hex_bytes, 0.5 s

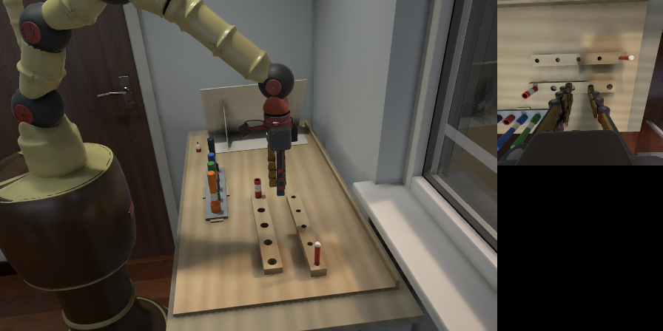R 43 540 839, 0 100 1, 11 1 -99, 34. Base. Camera 732, -3 49 87, 100 7 0

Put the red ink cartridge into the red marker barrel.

A0CC84857800800800BE8800800800
